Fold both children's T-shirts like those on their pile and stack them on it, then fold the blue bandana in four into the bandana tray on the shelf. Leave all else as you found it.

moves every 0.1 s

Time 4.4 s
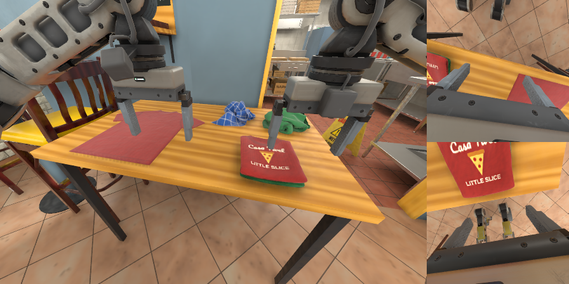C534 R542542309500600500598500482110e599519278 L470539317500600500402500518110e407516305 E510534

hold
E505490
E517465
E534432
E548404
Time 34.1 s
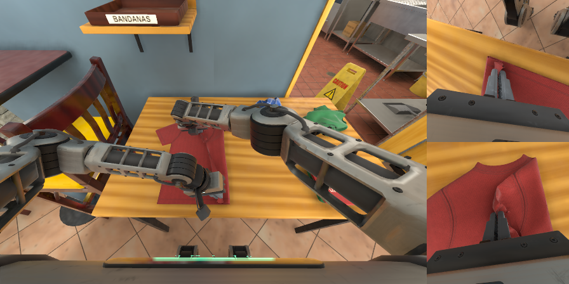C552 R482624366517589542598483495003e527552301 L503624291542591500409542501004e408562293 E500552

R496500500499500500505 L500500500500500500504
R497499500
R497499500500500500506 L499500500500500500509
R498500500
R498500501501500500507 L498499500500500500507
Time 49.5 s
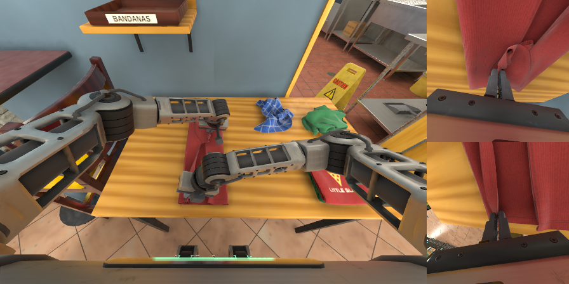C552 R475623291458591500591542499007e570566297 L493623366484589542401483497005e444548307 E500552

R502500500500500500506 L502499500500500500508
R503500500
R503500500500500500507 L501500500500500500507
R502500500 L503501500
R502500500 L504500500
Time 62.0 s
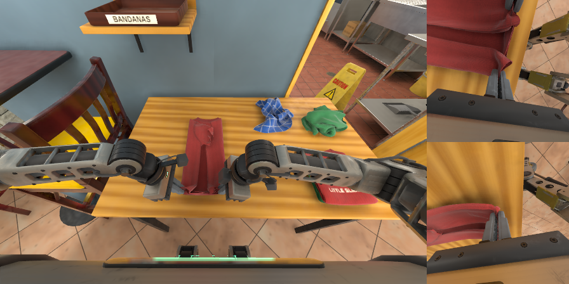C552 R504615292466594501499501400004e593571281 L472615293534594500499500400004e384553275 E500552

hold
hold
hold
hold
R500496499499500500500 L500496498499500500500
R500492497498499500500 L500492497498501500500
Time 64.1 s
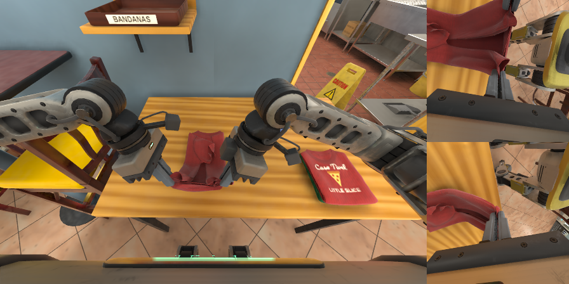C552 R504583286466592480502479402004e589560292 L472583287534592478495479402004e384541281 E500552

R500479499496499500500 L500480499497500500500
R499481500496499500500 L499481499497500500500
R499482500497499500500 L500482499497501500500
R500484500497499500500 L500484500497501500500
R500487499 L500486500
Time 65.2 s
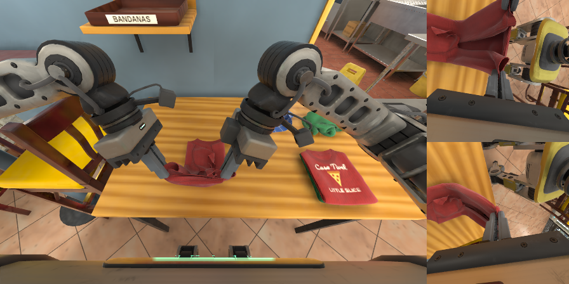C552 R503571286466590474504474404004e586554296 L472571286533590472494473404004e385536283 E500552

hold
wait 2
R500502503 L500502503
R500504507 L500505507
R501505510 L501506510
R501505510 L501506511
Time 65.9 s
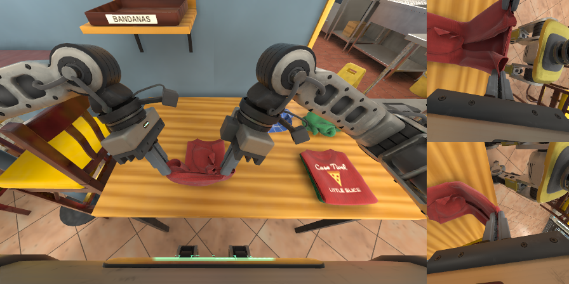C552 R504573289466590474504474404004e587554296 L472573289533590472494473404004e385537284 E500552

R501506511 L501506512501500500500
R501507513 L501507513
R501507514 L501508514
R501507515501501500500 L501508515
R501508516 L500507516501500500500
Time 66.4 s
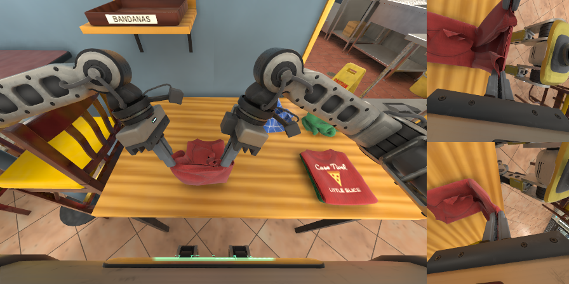C552 R504577297466590475503474403004e587555295 L472577297533590473494473404004e387539286 E500552

R501508517 L500507517
R501508518 L500508518501499500500
R500508519501500500500 L500509519
R500508520 L500509520501500500500
R500509521501500500500 L500508522
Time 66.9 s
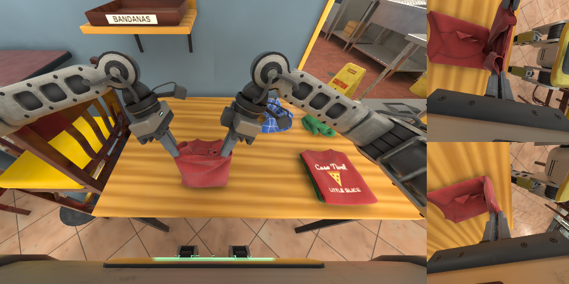C552 R504581307466591476503475403004e587556295 L472582307534591474494475403004e390541288 E500552

R500509523501500500500 L501508523502500500500
R500509524501500500500 L501509524
R500508524502500500500 L500510524
R500509524 L499510525501499500500e508500507
R500511524 L500511525502499500500
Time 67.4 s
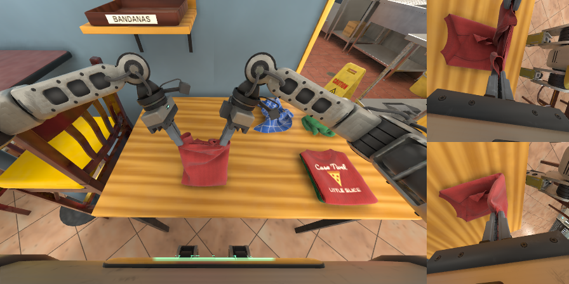C552 R504586320466591477503477403004e584556297 L472587320534591476495477403004e394542292 E500552

R500512524501501500500 L501511524
R500513523502501500500 L501513522501500500500
R500514522 L500514521502500501500
R500517522501500500500 L499516521
R499518521502500500500 L499517521501500500500
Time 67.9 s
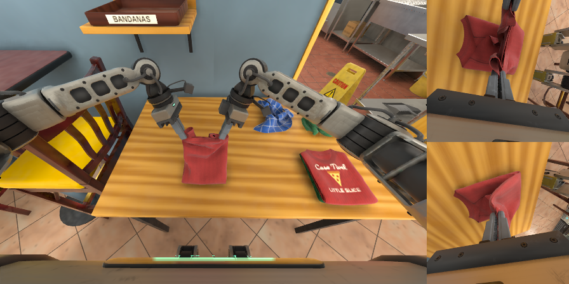C552 R504594332466592479503479402004e579557299 L473595332533592478495479402004e400544295 E500552

R500519520 L500519520501500500500
R501519518 L500519518502499500500
R501519516501500500500 L501519515
R500518513502500500500 L501518514
R500517512 L501518512501500500500
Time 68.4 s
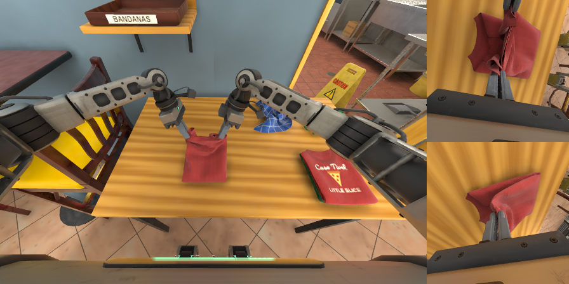C552 R505605341466592482503481402004e574558300 L473605341534592480496480402004e406548298 E500552

R501516511 L500517511502500500500
R500515509 L499516510
R500515508 L500515508
R500515508501500500500 L500515507
R500515507 L500514507
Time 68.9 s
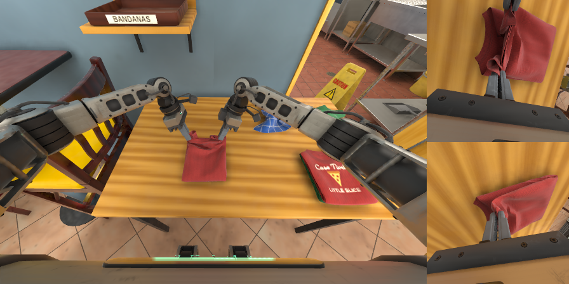C552 R505613346465592482503482402004e570560300 L473613346534592481496482402004e411552299 E500552

R500514506 L500513506501500500500
R500512505 L500512505
R500511504501501500500 L500511505
R501510503 L500510504
R501509502 L500509503
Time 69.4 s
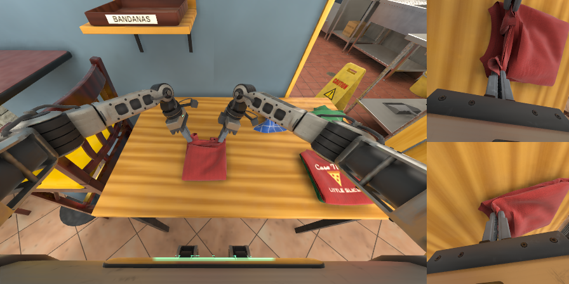C552 R505619348465592483502483401004e567562300 L473620348534592482495482402004e414554300 E500552

R500508502 L500508502
R500505501 L500505501501500500500
hold
R500500500
hold
R500500500500500500514 L500500500500500500504
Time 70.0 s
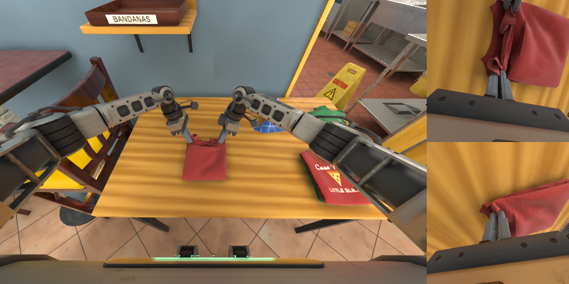C552 R505621348465592483502483401004e566562300 L473621349534593483495483402004e415555300 E500552

R500501500500500500504 L500501500
R500503501500500500508 L500503500500500500506
R500504501 L500504501
R500503501500500500506 L500503501500500500506
R500502502 L500502501
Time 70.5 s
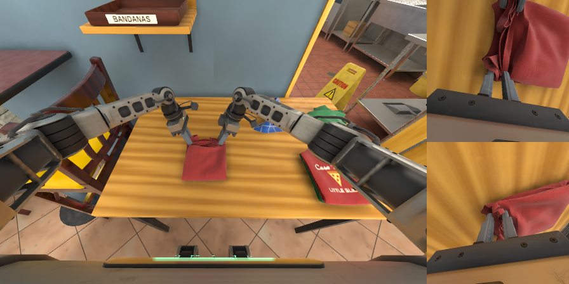C552 R505622349465592483502483401018e566562300 L473623349534593483496483402017e415556300 E500552

R500501502 L500501502
R500500503501500500500 L500500503
R500500505502500500500 L500500505501499500500
R500499508503500500500 L499499508503499500500
R500498511503500499505 L499499511504500500505
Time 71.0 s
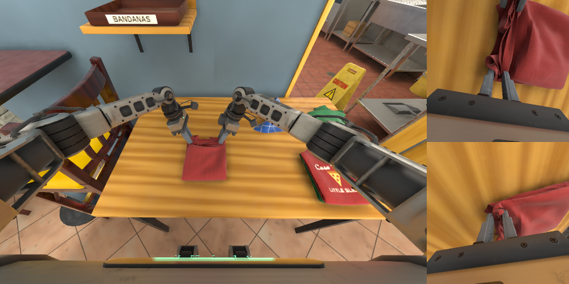C552 R505622351465593486502485401018e565562300 L473623351534593485496485401017e416555300 E500552

R500498512504501499500 L499498512504500500500
R500498511504501500500 L499497511503499500500
R502497508503501500497 L499496508503499500500
R502496505503501500507 L499495505504499500507
R502494502504500500500 L497494503504499500500
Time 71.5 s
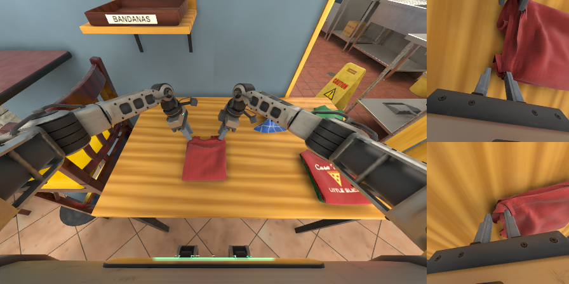C552 R505621356466594492500492400030e564560301 L472621356534594491497492400029e417554301 E500552

R502492500504500500507 L497492501503500500508
R503489500503501500500 L497489500503500500500
R505486501503501500508 L497486500504499500507
R505483500503500500500 L496484500504499500500
R505483499503500500500 L496483499503500500500
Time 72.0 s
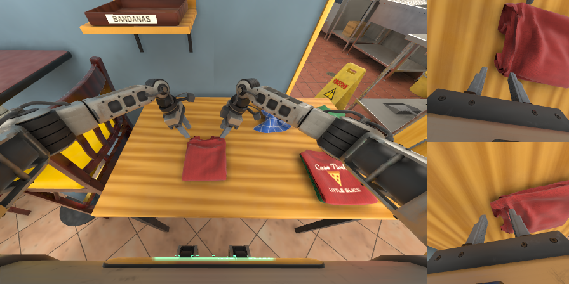C552 R507614356466594498499498400045e571559300 L470615356534594498498499400044e411552299 E500552

R503489499 L497489499
R501496499501501500500 L499496499
R500500500
R500501500500500500500
R500500499500500500503 L500500499500500500503
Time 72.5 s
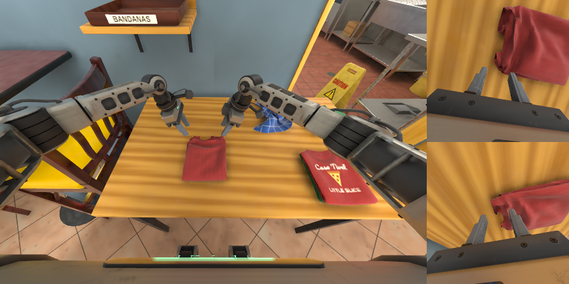C552 R508611356466594501499500400045e573558300 L470612356534594499498500400044e409550299 E500552

R501497488 L499497488
R503493476500500500493 L497493475500499500493
R503489464 L497489464
R503487458499500500497e526506485 L497487457500500500489
R503487454 L496486453
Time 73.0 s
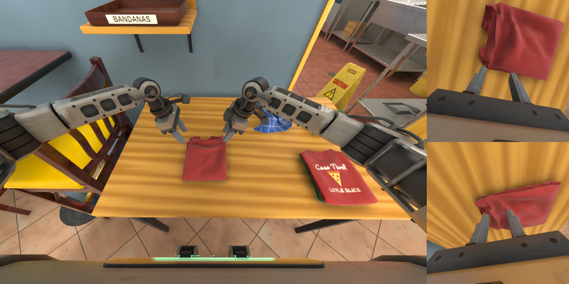C552 R509607342466594501499500400037e583560295 L468607342534594500499500400037e398549292 E500552

R503486453500500500497 L495485450499500500497
R503485453 L495486451
R503485454 L495487454
R502486461 L496488461
R501489469 L497490469e487491487
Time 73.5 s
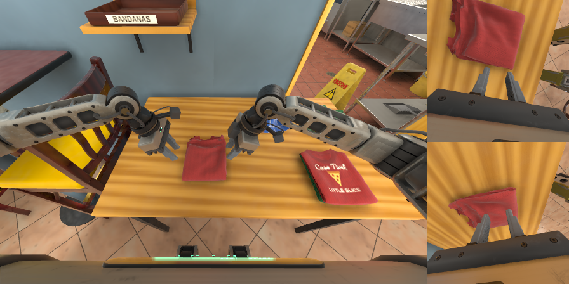C552 R511599318466594502498501400034e594560288 L466600317534594500499500400034e385545281 E500552

R500494481 L499494482
R499499493499499500503 L500498494500501500503
L500500499
R500500501499500500495 L500500500500500500495
hold
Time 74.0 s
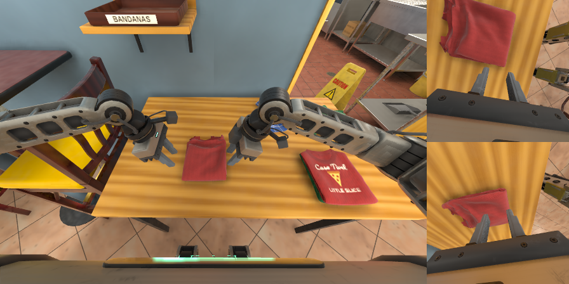C552 R511598313466594500499500400032e595560287 L465599312534594500499500400035e383544279 E500552

hold
hold
B500500499
B500500495
B500500488
B500500481
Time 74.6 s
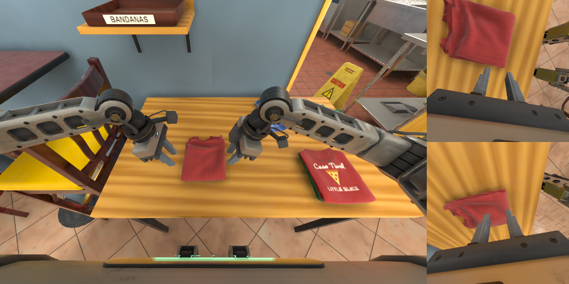C552 R511598313466594500499500400032e595560287 L465599312534594500499500400032e383544279 E500552

B500500475
B500500469
B500500463
L501500500 B500500457
R501500499 B500500451
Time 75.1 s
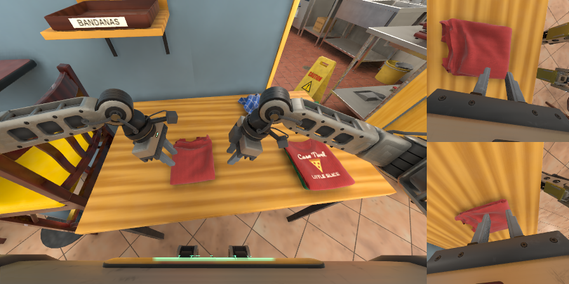C552 R511598313466594500499500400032e595560287 L466599312534594500499500400032e383544279 E500552

B500500445
B500500440
B500500436
B500500432
B500500428
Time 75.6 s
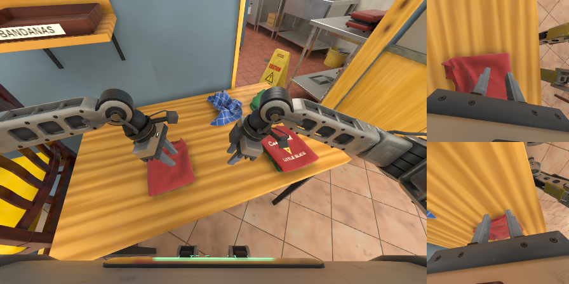C552 R511598313466594500499500400032e596560287 L466599312534594500499500400032e383544279 E500552

B500500425
B500500422
B500500420
L501500500 B500500417
R501500500 B500500416
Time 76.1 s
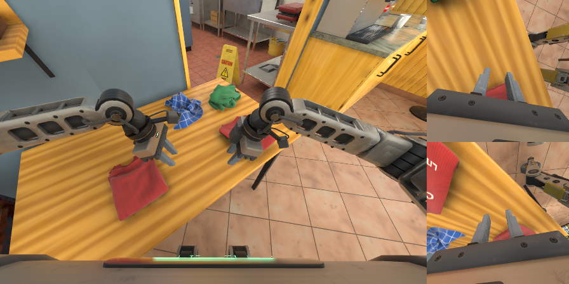C552 R511598313466594500499500400032e596560287 L466599312534594500499500400032e383544279 E500552

B500500415
R500500500 B500500415
B500500415
B500500416
B500500417
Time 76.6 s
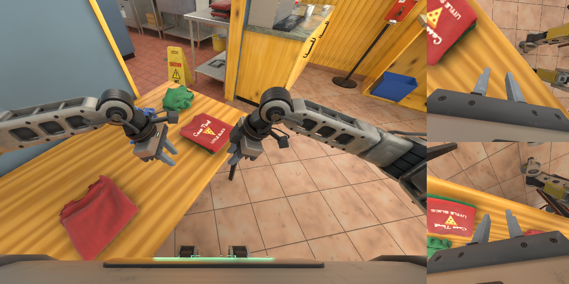C552 R511598313466594500499500400032e596560287 L466599312534594500499500400032e383544279 E500552

B500500419
B500500421
B500500424
B500500427
B500500431
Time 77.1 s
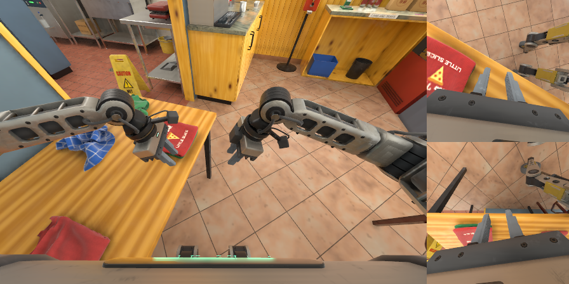C552 R511598313466594500499500400032e596560287 L466599312534594500499500400032e383544279 E500552

B500500435
L499500500 B500500439
B500500444
B500500449
R499500500 B500500455
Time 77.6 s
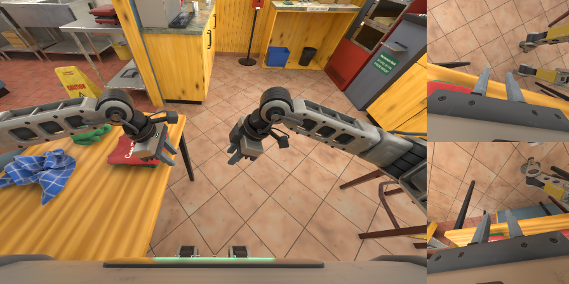C552 R511598313466594500499500400032e596560287 L466599312534594500499500400032e383544279 E500552

B500500461
B500500467
B500500473
B500500479
B500500486
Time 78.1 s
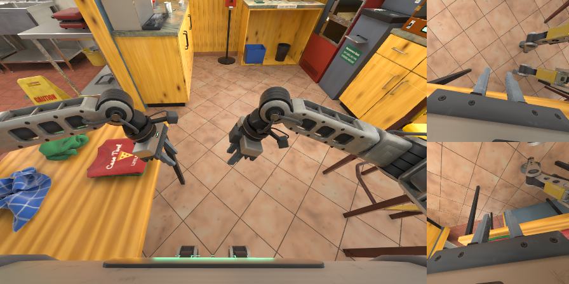C552 R511598313466594500499500400032e595560287 L466599312534594500499500400032e383544279 E500552

R499500500 L499500500 B500500492
B503500498
B513500500
B526500500
B539500500
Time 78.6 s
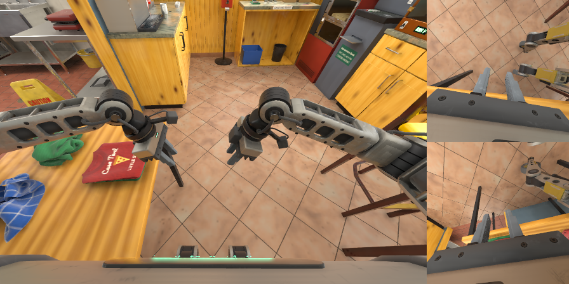C552 R511598313466594501499500400032e595560288 L465598313534594500499501400032e383544279 E500552

B550500500
B558500500
B562500501
B562500501
B559500500
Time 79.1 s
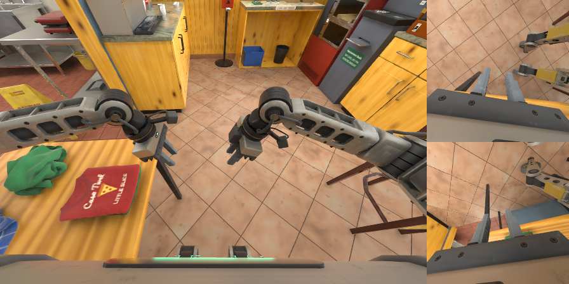C552 R511598313466594500499500400032e595560287 L465599312534594500499500400032e383544279 E500552

B554500500
B545500500
B534500500
B521500500
hold
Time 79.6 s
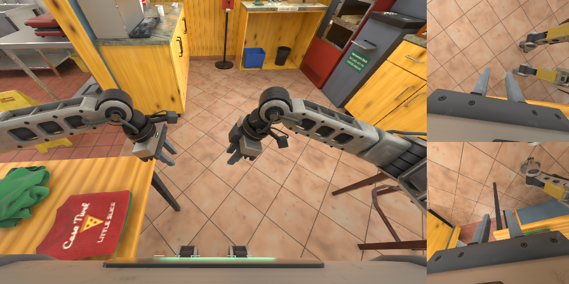C552 R511598313466594500499500400032e595560287 L465599312534594500499500400032e383544278 E500552

B500500504
B498500510
B500500517
B501500524
L499500500 B501500530
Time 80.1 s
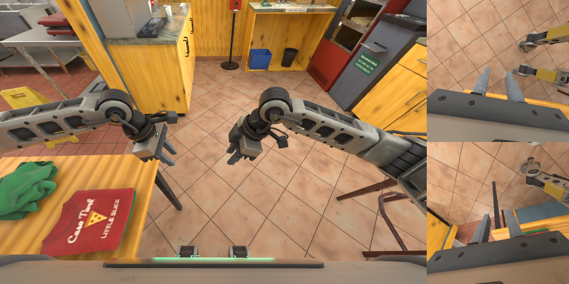C552 R511598313466594500499500400032e595560287 L465599312534594500499500400032e383544279 E500552

B500500536
R499500500 B500500543
B500500549
B500500554
B500500558
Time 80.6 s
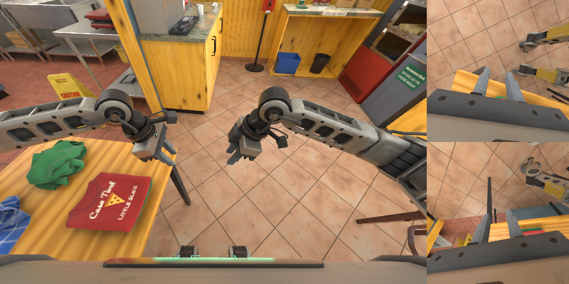C552 R510598313466594500499500400032e595560287 L465599312534594500499500400032e383544279 E500552

B500500563
B500500568
R500500500500499500500 B500500572
L499500499 B500500575
B500500578
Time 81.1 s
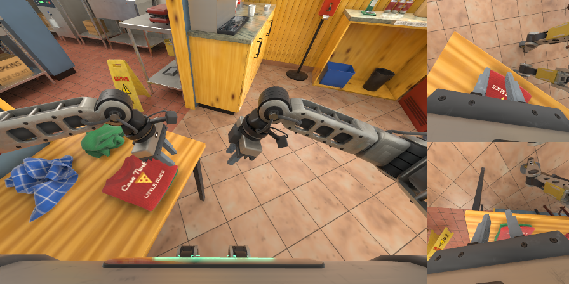C552 R510598313466594500500500400032e595560287 L465599312534594500499500400032e383544278 E500552

B500500581
R499500500 B500500583
B500500584
B500500584
B500500585
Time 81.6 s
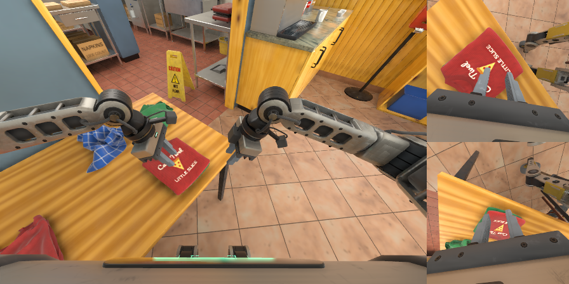C552 R510598313466594500500500400032e595560288 L465599312534594500499500400032e383544278 E500552

B500500585
B500500584
B500500583
B500500581
B500500578
